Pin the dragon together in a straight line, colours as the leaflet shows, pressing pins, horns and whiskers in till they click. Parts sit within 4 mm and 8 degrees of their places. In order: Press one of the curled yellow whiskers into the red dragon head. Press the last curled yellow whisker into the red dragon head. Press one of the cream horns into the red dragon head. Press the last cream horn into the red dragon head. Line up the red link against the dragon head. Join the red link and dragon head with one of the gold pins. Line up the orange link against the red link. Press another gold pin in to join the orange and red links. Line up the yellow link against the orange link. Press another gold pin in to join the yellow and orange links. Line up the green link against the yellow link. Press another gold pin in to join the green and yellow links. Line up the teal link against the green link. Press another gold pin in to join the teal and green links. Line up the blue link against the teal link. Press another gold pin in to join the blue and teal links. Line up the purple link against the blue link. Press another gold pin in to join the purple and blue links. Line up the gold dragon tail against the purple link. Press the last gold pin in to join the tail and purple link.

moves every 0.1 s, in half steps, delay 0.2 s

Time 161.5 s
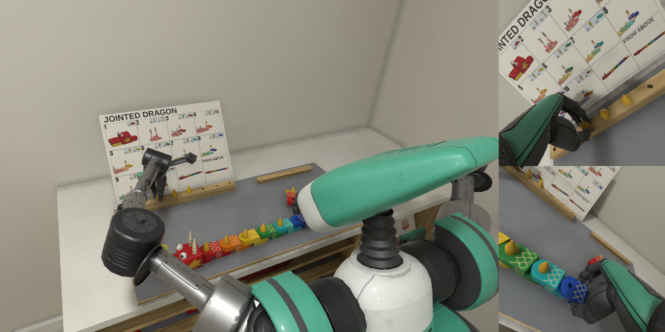C532 R552672457500600499459501591034t515521624i524569625m506570625r490543556l478541551e647607441 L437667469500600500545500411010t515466624i523441625m506441625r490459557l478459552e454612362

R500490500t500499500i500503500m500503500e502500499 L539438496e509466495
R502482499t500498500i500503500m500503500e502490495 L572456493
R506468504500504500500t500492500i500509500m500509500r500498503l500500502 L597478490
R513460517500512500500t500493500i500509500r500497504l500499503 L607494488
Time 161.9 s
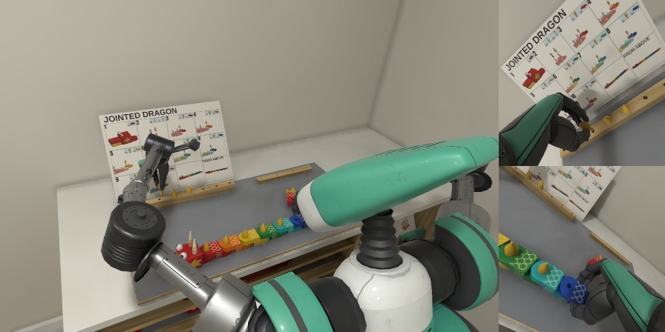C532 R552671457500600499459501591038t515519624i524572625m506572625r490543556l478541551e647607441 L442656469500600500545500411010t515465624i523441625m506441625r490458556l478458551e455608362

R530470547500532500500t500495500r500498506l501498506 L611504489
R549486576500550500500 L612504491e513480506
R564498592500560500500m500501500l500500503e509502497 L614504490e521474511
R567502595502564499500r500500502l500500502 L614504490
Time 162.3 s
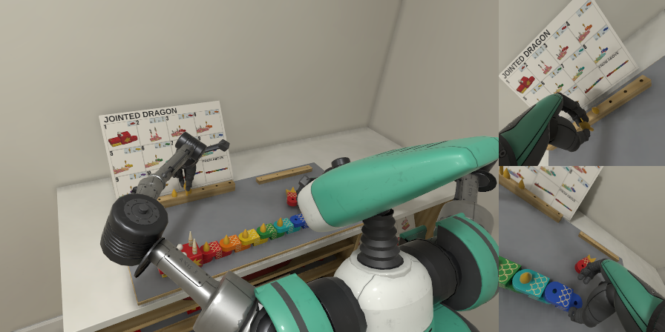C532 R557665463499600499472501596054t515512624i524581625m506581625r490540561l478540555e649605439 L463654466500600501545501411009t515465624i523441625m506441625r490458556l478458551e456602360

R564502594501564497500r500500502l500500502 L611502489
R564504592499564498500r500500502 L611504489499500498500
R562504594499564498500r500500502e482498509 L613504488e534476530
R565502595501564497500r500500502l501500501e476496511 L614504490e538478533
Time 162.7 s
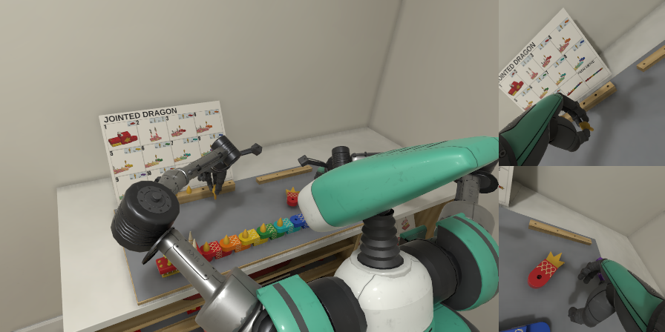C532 R570665481499600499516501599054t515512624i524581625m506581625r490540564l478539558e650606439 L486655464500600500545501411009t515465624i523441625m506441625r490458556l478458551e460598363

R565502595501564497500e471496513 L613502488e543478535
R563504590501562497500e466500517 L613504488e546482538
R554504576501552497500 L611502489e551482539
R540502558502540499500 L613504488e555484539
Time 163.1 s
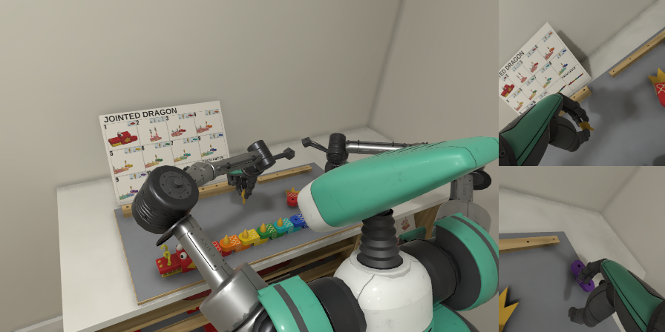C532 R583665500499600499557501582054t515512624i524581625m506581625r490540566l479539559e646606441 L508656461500600500545500411009t515465624i523441625m506441625r490458556l478458551e468594370

R523500532502522499500 L613504488e559488540
L608504488e561490537
L592502490e554492531
L569500491501500497500
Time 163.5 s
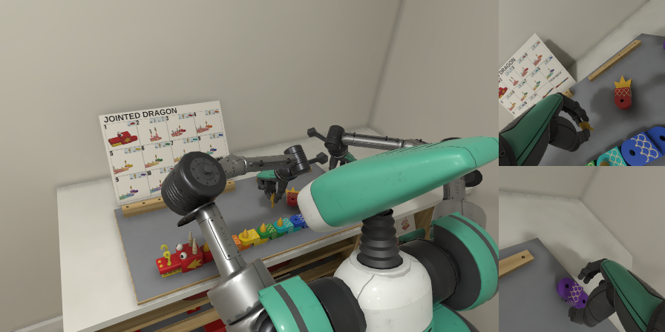C532 R590666510499600500575501567054t515512624i524581625m506581625r490540566l479539560e641607444 L531657459500600500545500411009t515465624i523441625m506441625r490458556l478458551e479590378

R499500498500500500500 L538500494
hold
hold
hold
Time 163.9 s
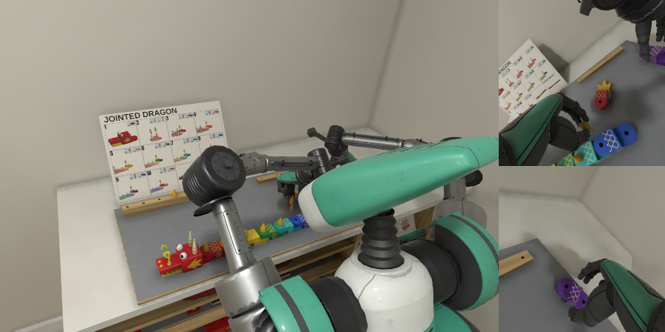C532 R590666510500600500575500567054t515512624i524581625m506581625r490540566l479539560e641607444 L543658457500600501546500411009t515465624i523441625m506441625r490458556l478458551e488589383

hold
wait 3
R500498500
hold
hold
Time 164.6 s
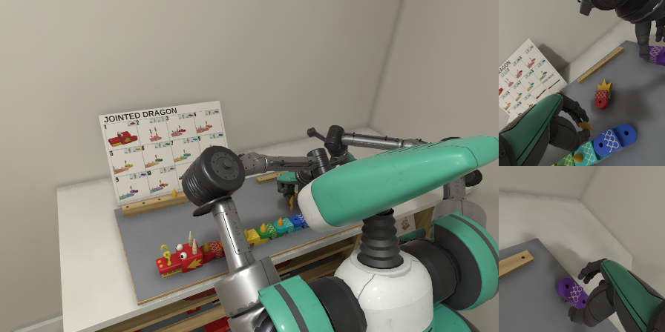C532 R590665510500600500575500567054t515512624i524581625m506581625r490540566l479539560e641607444 L543658457501600501545500411009t515465624i523441625m506441625r490458556l478458551e488589383

hold
R504510499500502500500t500505500i500495500m500495500 L507500485503500501500
R508520499500504500500 L515504471503500503500t501487496m500506497r500499500
R508528499t500505500i500495500m500495500 L517506464505500502500e497500497
R504524499t500504500i500495500m500495500 L515510467i499508497e491512503
R499518498t500504500i500495500m500495500 L511512477503500501500m500505498e491514505
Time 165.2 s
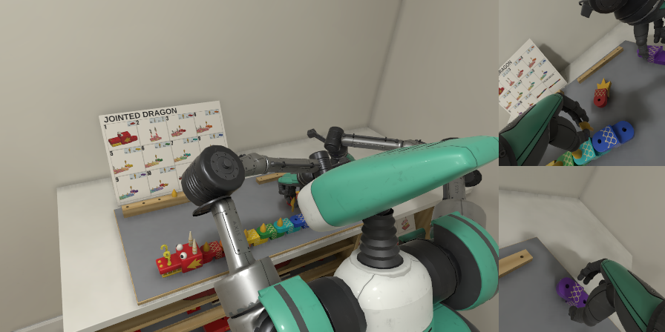C532 R591667510500600500575500566048t515515624i524578625m506578625r490540566l479539560e641607444 L544658455500600502545502411009t515465624i523441625m506441625r490458556l478458551e488588383

Rt500504500i500495500m500495500 L505512490t501487496
Rt500504500i500495500m500495500 L501512497
Rt500504500i500495500m500495500 L498512501
Rt500499500i500497500m500501500 L498516501
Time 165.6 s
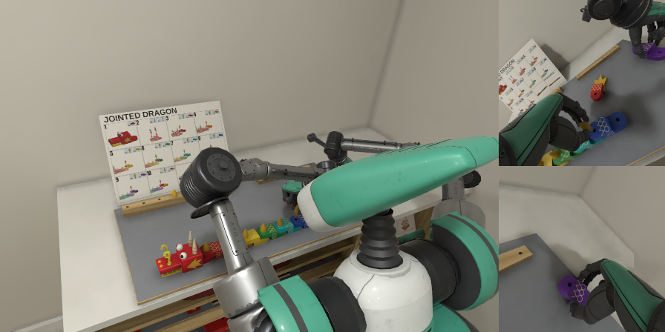C532 R591671510500600500576500565038t515519624i524572625m506572625r490540566l479539560e641609444 L546661450499600504545504411010t514466624i524441625m506441625r490457556l478458551e486590383

Rt500506499i499498499m500499499r500500499 L498516501
Rt501512498i499496499m500496499r500500497l500500497 L500512500
Rt501517497i499494499m500493498
Rt501515497i499493498r500500497
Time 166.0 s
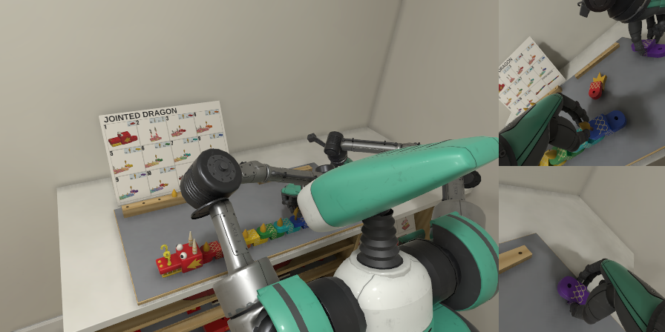C532 R591671510500600500576500565036t515519625i524570626m506571625r490540566l479539560e641609444 L546663450499600504545504411010t514466624i524441625m506441625r490457556l478458551e486592384

Rt501515497i499491498m499492498r500500497l501500498
Rl501501498
Rr500500497l501501498 Lt502482494i498510497m500508497
Rr500500497l500500498 L504500499t502481493i498510496m500509496
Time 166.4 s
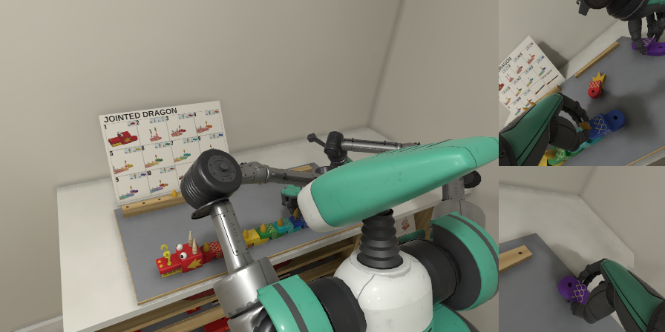C532 R591671510500600500576500565033t515522624i524570625m507570625r490540562l479539556e641609444 L546664450499600504545504411010t514466624i524441625m506441625r490457556l478458551e486592384

L504508499
Rr500501497l500500498 L504518499i497511496m499509496
L502528499
L500532500
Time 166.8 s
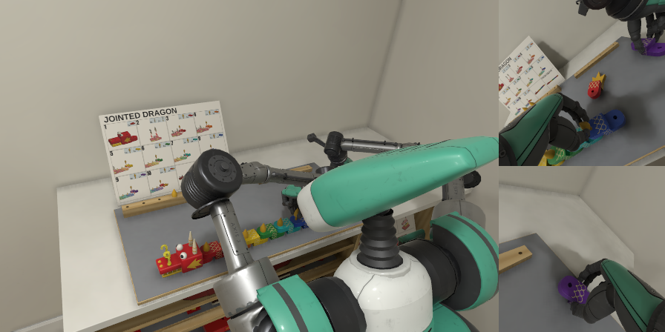C532 R591671510500600500576500565033t515521624i524570625m506570625r490540559l479540554e641609444 L546664450499600504545504411009t515465624i524441625m507441625r490457556l478458551e487592385

Rr500501498l500501499 L499532498
L499524498
Lt503481493i499510497
Rr499502499l500501499
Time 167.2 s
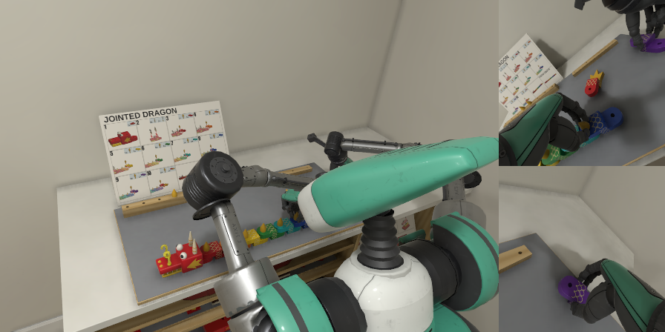C532 R591671510500600500576500565033t515521624i524570625m506570625r490541557l479540552e641609444 L546668450499600505545505411009t514465623i523441625m506441625r490457556l478458551e487594386

hold
Lt502486495i498508497m500507497
L498514501t501495499i499503499m500502499
L498510501t500501500i500499500m500499500
Lt500502500i500499500m500499500
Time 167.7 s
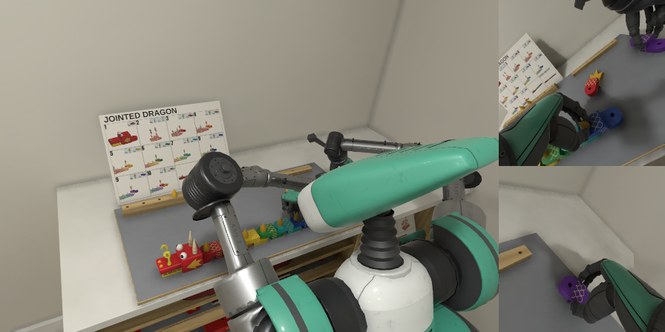C532 R591671510500600500576500565033t515521624i524570625m506570625r490543556l478542551e641609444 L546668450499600505545504411008t515464623i524440625m506441625r490457556l478458551e487594386

L499508498t500502500i500498500m500498500
Lt500503500i500498500m500498500
L499506498t500507501i500493500m500494500r500501501l500501501
L500498500t500512501i500491500m500491500r500500503e503492497
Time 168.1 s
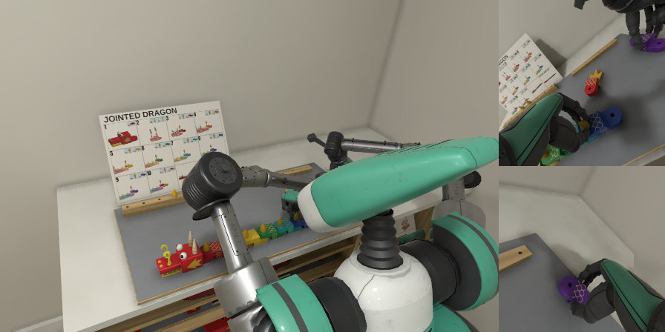C532 R591671510500600500576500565033t515521624i524570625m506570625r490543556l478542551e641609444 L546668450499600504545504411012t515465623i524438625m506439625r490457556l478458551e487594386

R500498500 L497488499t501514502i499490500m501491500r500501504l501502505
R497488492500494500500 L492472501i499495500m501496501r500503504l501501503
R492478484500486500500 L478458504t500502501i499500500r500502506l501501506
R481476466500472500500 L445462512t500498500i500502500m500501500r500500504l500501504
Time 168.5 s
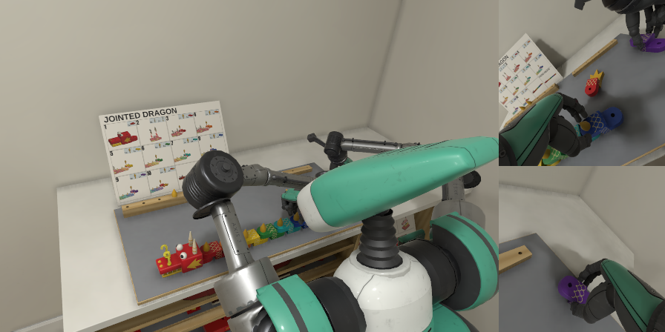C532 R591671510500600500576500565033t515521624i524570625m506570625r490543556l478542551e641609444 L546667450499600504545504411032t515476624i524429625m506430625r490458559l478460554e487593385

R471484451500456500500 L411478520r500499504l500501504e444500463
R462488437500442500500 L390492526497500499500r500500502l500500502e439508461
R459490428500436500500e552518479 L386496527e443512461
R458490422500432500500e549522478 L388498526r500501501
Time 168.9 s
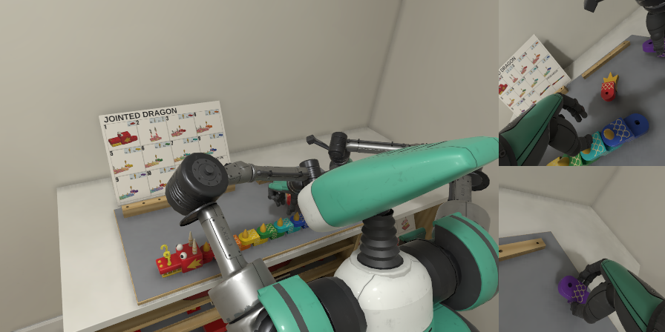C532 R587667502500600500558500581033t515521624i524570625m506570625r490543556l478542551e646608442 L533661453499600504545504411031t515476624i524430625m506430625r490459564l478461559e480592380

R458490422500430500500 L388500526
R457488424501430502500 L386498527498500501500
R457488424501430502500 L386498527e463516469
R456490422500430500500 L388498526e468516471
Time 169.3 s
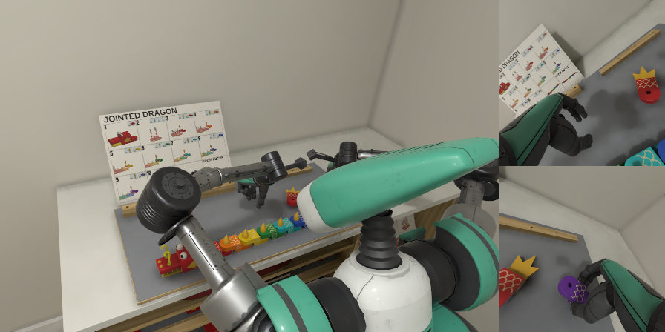C532 R578665487501600500514500599033t515521624i524570625m506570625r490543556l478542551e655611437 L511661459500600503545502411031t515476624i524430625m506430625r490460566l478461559e468596372

R457488424500432500500 L387498524e472518476
R466494436498444501500 L387502524e475526484
R473494455499458503500 L388498526500500500500e479520484
R486498473499476503500 L388500526498500501500
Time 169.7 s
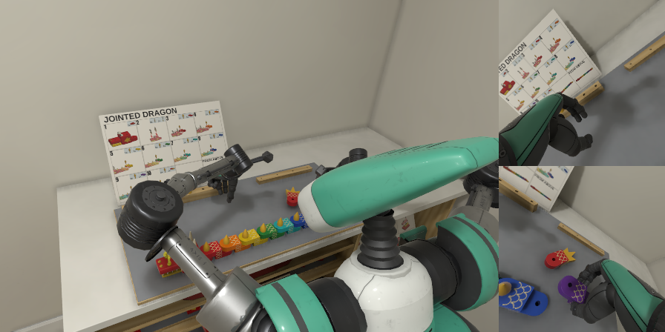C532 R569664472501600501467500594033t515521624i524569625m506570625r490543556l478542551e661613433 L488660465500600501545501411031t515476624i524430625m506430625r490460566l478461559e461600367

L388496526
L389502524
L392502525
Rt500515496m500492497 L408502521500500500500
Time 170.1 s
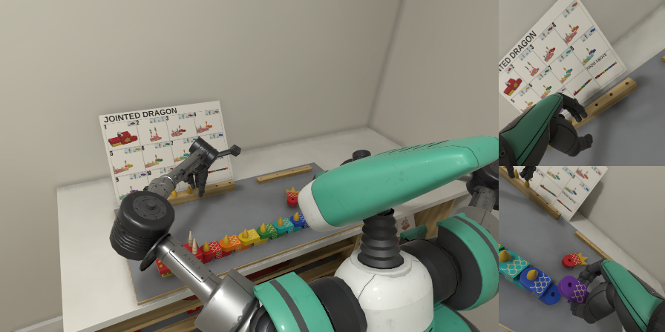C532 R567663467500600500454500589033t515521624i524569625m506570625r490543556l478542551e663614432 L466660471500600500545500411031t515476624i524430625m506430625r490460566l478461559e458604365

L431502515e504512518
R500498500 L462500508
hold
hold
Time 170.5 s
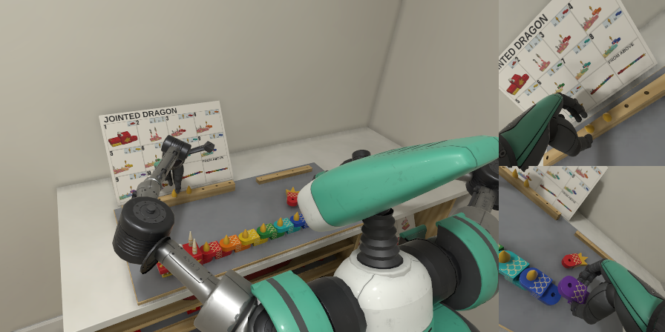C532 R566663468500600500454500589033t514521624i524569625m506569625r490543556l478542551e663614432 L449661475501600500545499411031t515476624i524430625m506430625r490460566l478461559e457609367

hold
hold
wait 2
R500516489t501518496m500492497 L502514499t500495500i500505500m500505500
R499530481500502500500i499492498m500491497 L504528499
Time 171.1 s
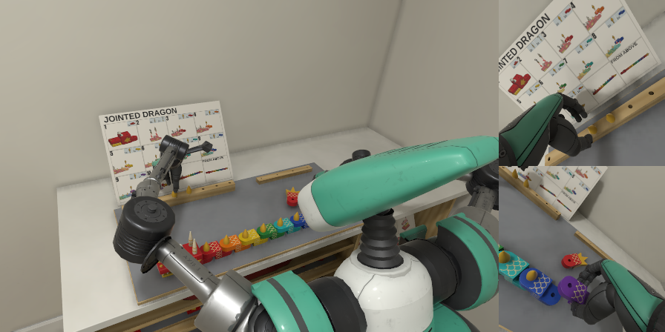C532 R566663468500600500454500589033t514521624i524569625m506569625r490543556l478542551e663614432 L448661475500600500545500411031t515476624i524430625m506430625r490460566l478461559e458609367

R500538477500504500500 L502538499i500505500
R499532481500504500500t502518496 L500532500t500496500i500505500m500505500
R500526487 L500520500500498500500t500496500i500505500m500505500
R498518494 Li500505500m500505500
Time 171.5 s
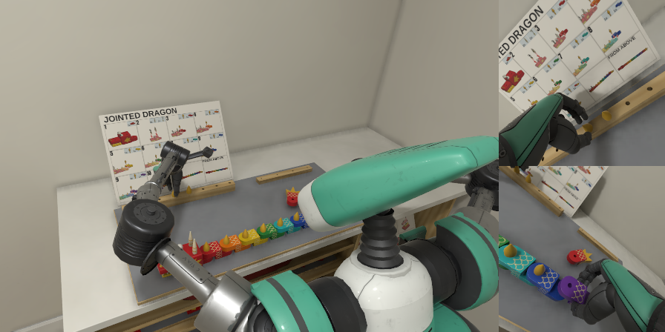C532 R566669465500600500455500590033t514521624i524569625m506569625r489543556l478542551e663615432 L449666475500600500545500411021t515471624i524435625m506435625r490460566l478461559e457611367

R499512498 Lt500496500i500505500m500505500
Lt500498500i500505500m500505500
Lt500499500i500501500m500501500
Lt500492497i499503498m500502498r500500499
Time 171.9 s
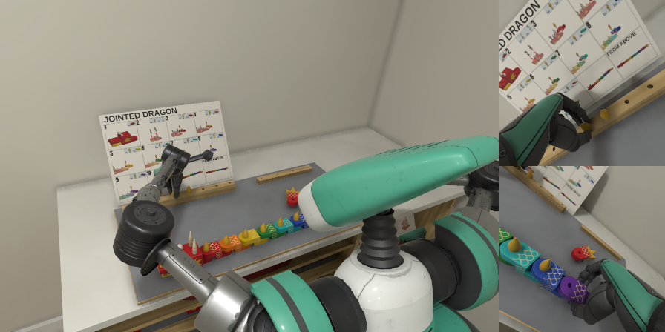C532 R566672464500600500456500590033t515521624i524569625m506569625r490543556l478542551e663616433 L449668475500600500545500411013t515469625i524441626m506441626r490460566l478461559e457612368

Lt501486495i499506497m499505497r500500497l500500497
Lt501482494i498508497m499507496l501500497
Lm499508497r500500497
Lt502485495i498508497r500500497l501499498
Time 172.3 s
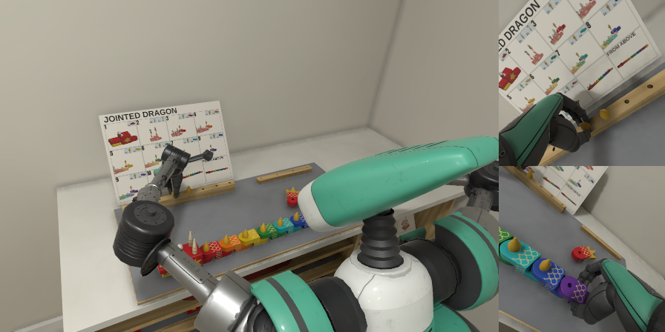C532 R566672464500600500456500590033t515521624i524569625m506569625r490543556l478542551e663616433 L449668475500600500545500411010t515466624i524441625m506441625r490460564l478460558e457612368

Ll501499498
R500500500t501509499i500496500m500496499 L500494500i499509497r500500497l500500498
Rt500501500i500500501m500499500 L500484500r500500497l500500498
R500498500t500499500i500501500m500501500 L502462499
